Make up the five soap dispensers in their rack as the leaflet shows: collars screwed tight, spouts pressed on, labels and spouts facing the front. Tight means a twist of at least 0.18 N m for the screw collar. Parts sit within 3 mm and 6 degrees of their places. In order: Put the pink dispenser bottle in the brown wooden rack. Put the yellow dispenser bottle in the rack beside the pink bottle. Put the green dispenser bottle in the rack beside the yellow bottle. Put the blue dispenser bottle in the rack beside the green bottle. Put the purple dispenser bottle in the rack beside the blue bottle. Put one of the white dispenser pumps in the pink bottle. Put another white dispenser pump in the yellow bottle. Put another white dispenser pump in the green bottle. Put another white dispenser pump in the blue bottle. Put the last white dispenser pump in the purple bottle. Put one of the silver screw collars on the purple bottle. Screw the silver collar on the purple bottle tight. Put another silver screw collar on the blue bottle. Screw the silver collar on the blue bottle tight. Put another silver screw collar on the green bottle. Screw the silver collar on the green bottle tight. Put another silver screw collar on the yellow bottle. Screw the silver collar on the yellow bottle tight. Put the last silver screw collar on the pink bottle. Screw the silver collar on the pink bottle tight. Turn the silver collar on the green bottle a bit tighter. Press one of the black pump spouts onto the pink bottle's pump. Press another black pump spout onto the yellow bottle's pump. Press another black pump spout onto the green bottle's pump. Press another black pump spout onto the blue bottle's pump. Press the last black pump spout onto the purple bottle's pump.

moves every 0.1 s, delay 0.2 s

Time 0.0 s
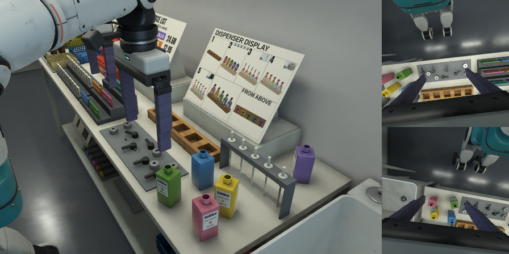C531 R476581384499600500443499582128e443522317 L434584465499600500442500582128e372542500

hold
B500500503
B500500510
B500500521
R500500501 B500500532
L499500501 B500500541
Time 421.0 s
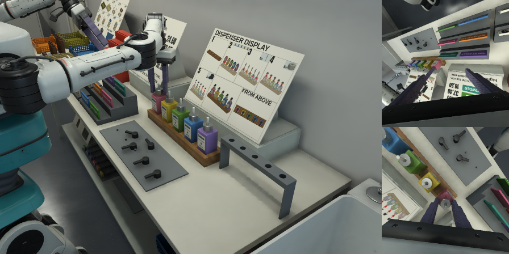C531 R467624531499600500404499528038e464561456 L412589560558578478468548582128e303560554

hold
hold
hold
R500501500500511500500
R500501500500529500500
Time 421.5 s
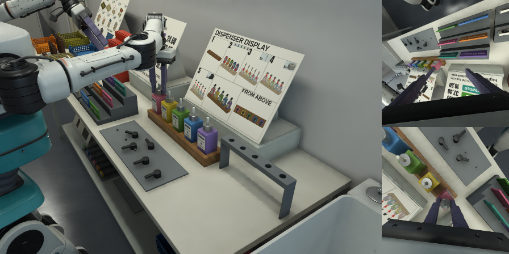C531 R467624531499600500404499528031e464561456 L412589560558578478468548582128e303560554

R500502500500541500500
R500502500500545500500
R500502500499546500500
R501502500499546500500
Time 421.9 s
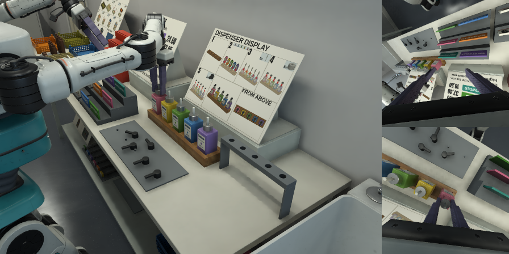C531 R467624531499600501434499575031e464561455 L412589560558578478468548582128e303560554

R501501500500546500500
R501501499500546500500
R500502499500545500500
R500502500499545500500
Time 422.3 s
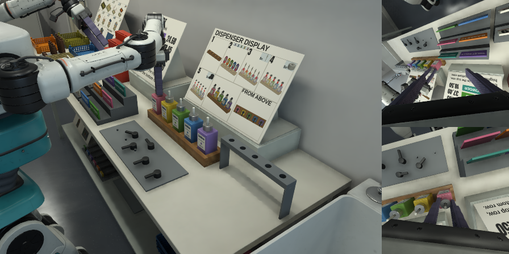C531 R467625531499600501498499600031e464562455 L412589560558578478468548582128e303560554

R501501500499546500500
R500501499500546500500
R500502499500545500500
R501501500499545501500
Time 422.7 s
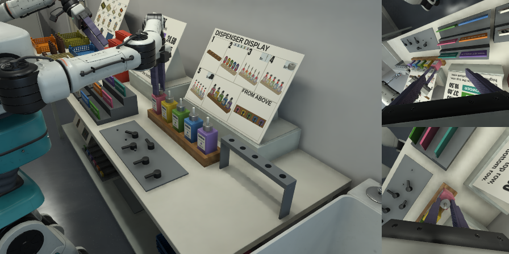C531 R468625531500600501563499577031e464562455 L412589560558578478468548582128e303560554

R501501500499546501500
R500502499499546500500
R500501499500546500500
R500501499500545500500
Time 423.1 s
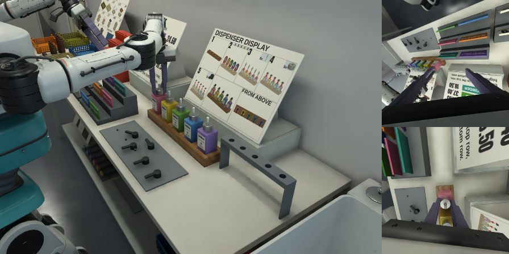C531 R468625530500600501598500518031e464562456 L412589560558578478468548582128e303560554

R500501500499545500500
R500502500499546500500
R500501499500546500500
R500501499500545501500
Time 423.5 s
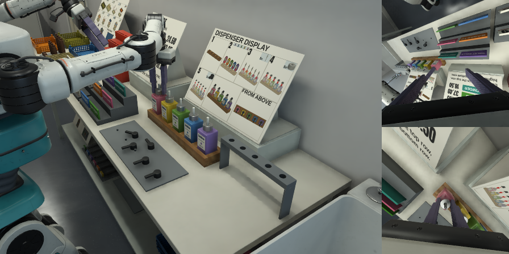C531 R467625530501600500587500450031e464562456 L412589560558578478468548582128e303560554

R500501500500545501500
R499501500499546500500
R499501500499546500500
R500501500500545500500
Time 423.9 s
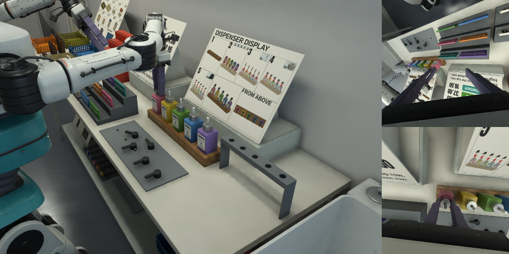C531 R467625530500600500534500406031e464562456 L412589560558578478468548582128e303560554

R500501500500545500500
R500501500500546501500
R500501500500546500500
R500501500500545500500
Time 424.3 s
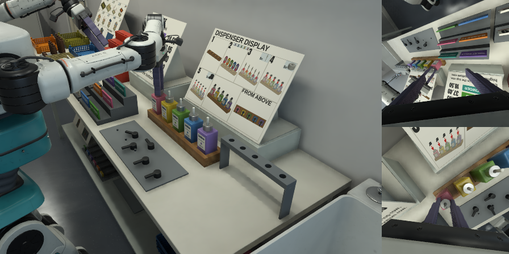C531 R467625531500600499465499406031e464562456 L412589560558578478468548582128e303560554

R500501500500545500500
R500501500500546500500
R500501500500539500500
R500501500500520500500
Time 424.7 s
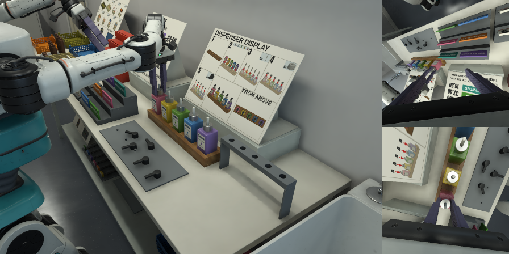C531 R467625531499600499409499458031e464562456 L412589560558578478468548582128e303560554

hold
hold
R500501500500500500515
R500501500500500500510
hold
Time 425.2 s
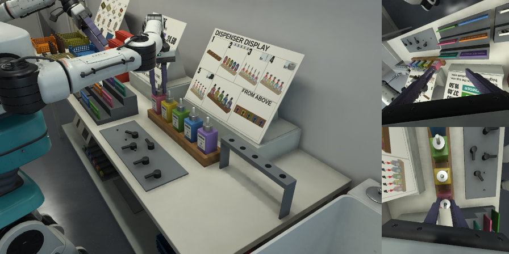C531 R467625531499600500405499468031e464562456 L412589560558578478468548582128e303560554

hold
R500500500500499500500
R500499500500482500500
R501499501500461500500
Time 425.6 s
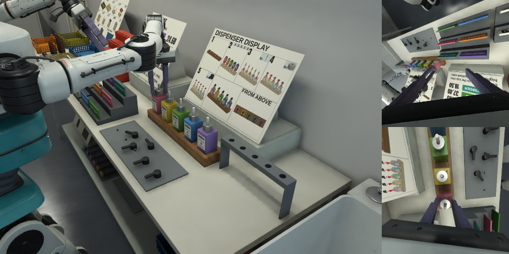C531 R467625531499600499406499467041e464563456 L412589560558578478468548582128e303560554

R501500501501451500500
R500500500501449500500
R500500500500449500500
R500500500500449500500
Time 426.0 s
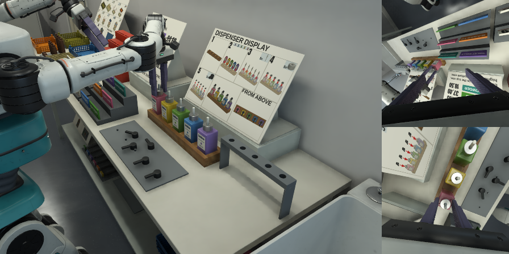C531 R467625531500600500448499415041e464562455 L412589560558578478468548582128e303560554

R499500500500449500500
R500500500501449500500
R500500500501449500500
R500500500500449500500
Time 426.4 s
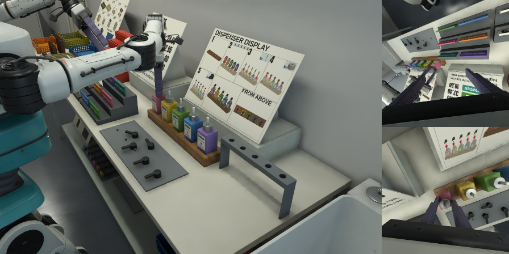C531 R467625530500600500524500403041e464562456 L412589560558578478468548582128e303560554

R500500501500449500500
R500500500501449500500
R500500500501449500500
R500500500500449500500
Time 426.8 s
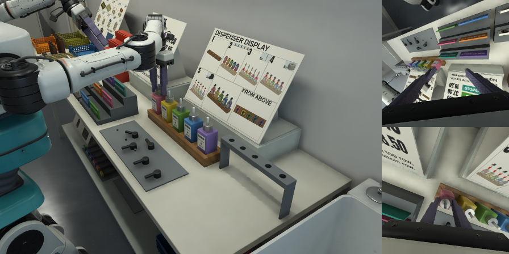C531 R467625530500600500590500457041e464562456 L412589560558578478468548582128e303560554

R499500501500449499500
R500500500501449500500
R500500500500449500500
R500500500500449500500
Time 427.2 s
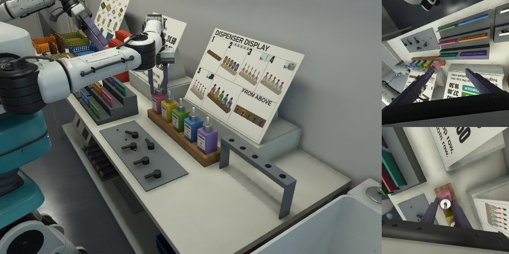C531 R467625530500600501597500524041e464562455 L412589560558578478468548582128e303560554

R500500500500449500500
R500500500500449500500
R500500500500449500500
R500500500501448500500
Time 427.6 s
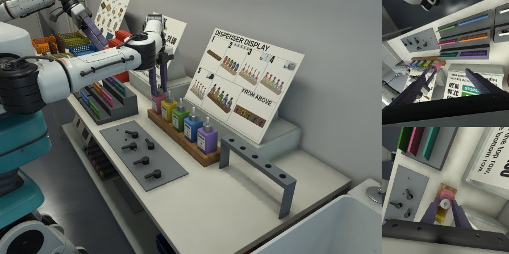C531 R468625531500600501551500586041e464562456 L412589560558578478468548582128e303560554

R500500500501448500500
R500500500500449500500
R500500500500449500500
R500500500500450500500
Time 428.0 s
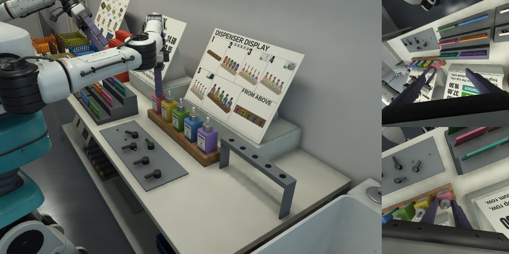C531 R467625531499600501465499594041e464562455 L412589560558578478468548582128e303560554

R501500500500461500500
R500499499500474499500
R500499500500487499500
R500500500500496500500
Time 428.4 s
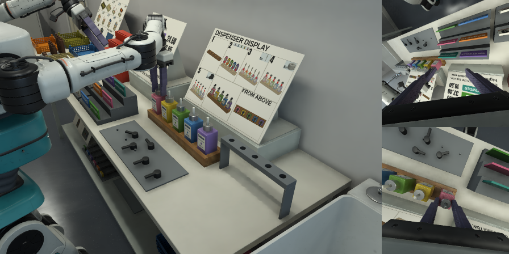C531 R467625531499600500423499563041e464561455 L412589560558578478468548582128e303560554

R500500500
R500500500500500500496
hold
hold
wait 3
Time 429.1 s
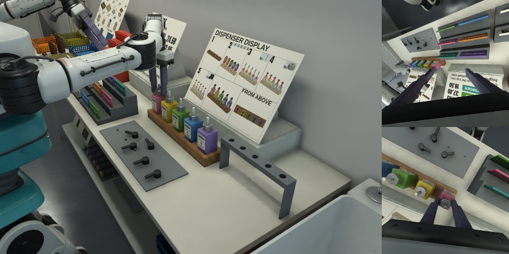C531 R467625531499600500422499562041e464561455 L412589560558578478468548582128e303560554

hold
R500500500500500500496
hold
R500500500500500500496
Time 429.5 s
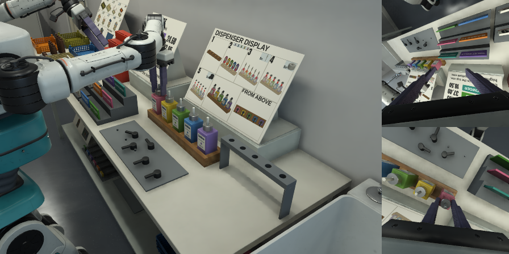C531 R467625531499600500422499562033e464561455 L412589560558578478468548582128e303560554

hold
R500500500500500500496
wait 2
R500500500500504500500
R500501500500512500500
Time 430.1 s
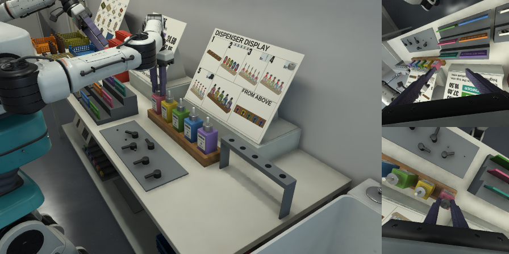C531 R467625531499600500422499562031e464561455 L412589560558578478468548582128e303560554

R500501500500518500500
R500501500500520500500
R500501500500520500500
R500502500500520500500
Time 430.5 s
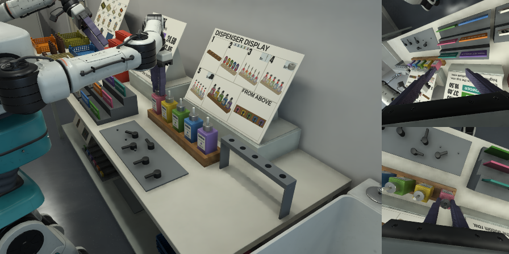C531 R467625531499600500439499579031e464561455 L412589560558578478468548582128e303560554

R500501500500520500500
R500501500500520500500
R501501500500520501500
R501501500500520501500
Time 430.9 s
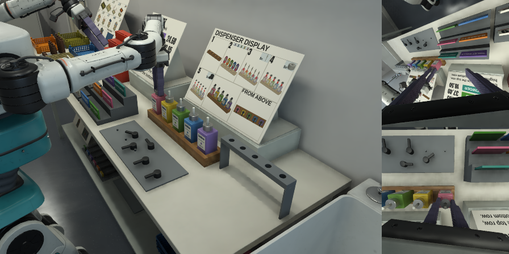C531 R467625531499600501466499594031e464561456 L412589560558578478468548582128e303560554

R500501500500520500500
R500501500500520500500
R500501500500520500500
R500501500500520500500
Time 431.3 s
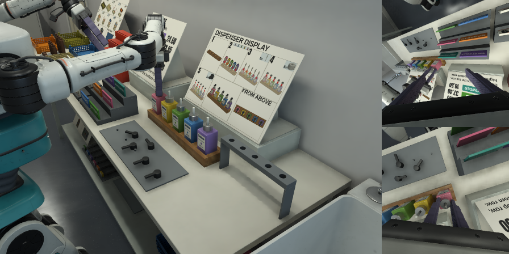C531 R468625531499600501497499600031e464562455 L412589560558578478468548582128e303560554

R500500500500520500500
R500500500500520500500
R500501500500520500500
R500501500500520500500
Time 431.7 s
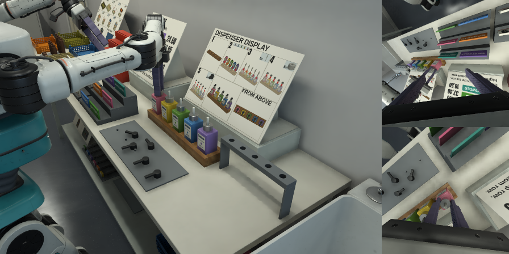C531 R468625531499600501528499596031e464562455 L412589560558578478468548582128e303560554

R500500500500520500500
R500501500500520500500
R501501500500520500500
R501501499500520500500
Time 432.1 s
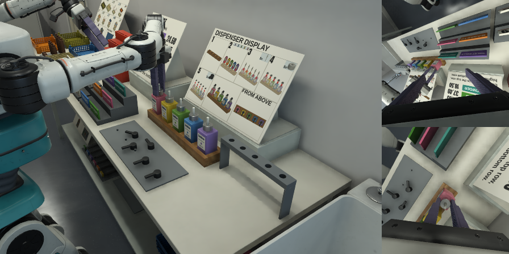C531 R468625531500600501556499583031e464562455 L412589560558578478468548582128e303560554

R500501499500520500500
R500501500499520500500
R500501500499520500500
R500500500500520500500
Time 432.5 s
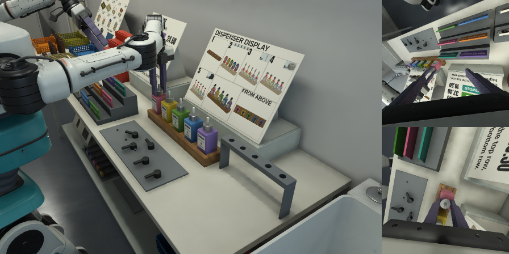C531 R468625531500600501579500561031e464562456 L412589560558578478468548582128e303560554

R500500499500520500500
R500501500500520500500
R500501500500521500500
R500500500500498500500
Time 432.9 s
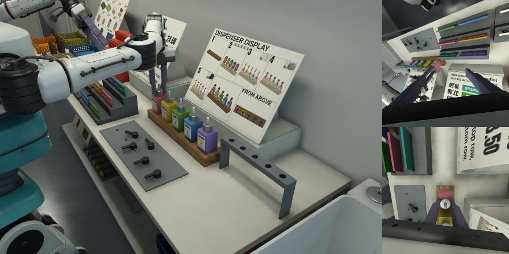C531 R467625530500600501594499534031e464562455 L412589560558578478468548582128e303560554

hold
hold
hold
hold
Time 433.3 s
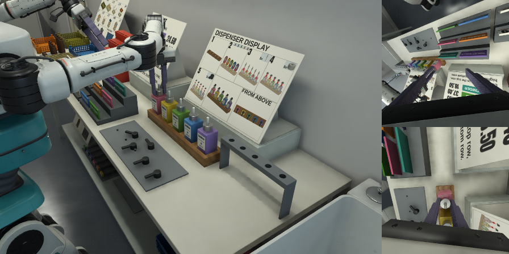C531 R468625530500600501593499536031e464562455 L412589560558578478468548582128e303560554

R500500500500500500490
hold
R500500500500502500500
R500500500500505500500
R500500500500506500500
R500500500500505500500
R500500500500505500500
